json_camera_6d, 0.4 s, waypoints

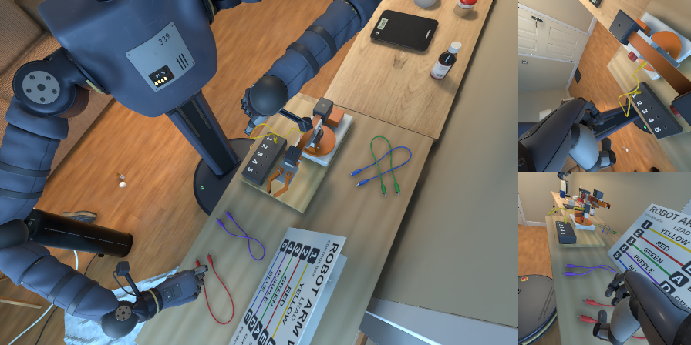R -189 281 781, 11 3 99, 94 -31 -9, 14, tips 17 26 106, 18 67 107, 6 43 74, -10 40 66, -22 39 59. L -23 -130 739, -43 45 78, -29 75 -60, 14, tips 17 -26 106, 17 -68 107, 6 -43 74, -10 -40 66, -21 -39 60. Base. Camera 869, -16 -37 -91
{"right": {"position": [-0.189, 0.281, 0.781], "rotation": [-0.309, -0.949, 0.064, 0.945, -0.314, -0.093], "gripper": 0.014, "thumb": [0.017, 0.026, 0.106], "index": [0.018, 0.067, 0.107], "middle": [0.006, 0.043, 0.074], "ring": [-0.010, 0.040, 0.066], "little": [-0.022, 0.039, 0.059]}, "left": {"position": [-0.023, -0.130, 0.739], "rotation": [0.854, 0.482, 0.194, -0.287, 0.749, -0.597], "gripper": 0.014, "thumb": [0.017, -0.026, 0.106], "index": [0.017, -0.068, 0.107], "middle": [0.006, -0.043, 0.074], "ring": [-0.010, -0.040, 0.066], "little": [-0.021, -0.039, 0.060]}, "base": [0.000, 0.000, 0.000]}

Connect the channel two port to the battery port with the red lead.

{"right": {"position": [-0.194, 0.311, 0.809], "rotation": [-0.204, -0.979, 0.024, 0.975, -0.205, -0.081], "gripper": 0.014, "thumb": [0.017, 0.026, 0.106], "index": [0.018, 0.067, 0.107], "middle": [0.006, 0.043, 0.074], "ring": [-0.010, 0.040, 0.066], "little": [-0.021, 0.039, 0.059]}, "left": {"position": [-0.108, -0.114, 0.679], "rotation": [0.646, 0.517, 0.561, 0.060, 0.698, -0.713], "gripper": 0.014, "thumb": [0.017, -0.026, 0.106], "index": [0.017, -0.068, 0.108], "middle": [0.006, -0.043, 0.074], "ring": [-0.010, -0.042, 0.065], "little": [-0.021, -0.039, 0.060]}, "base": [0.000, 0.000, -0.001]}
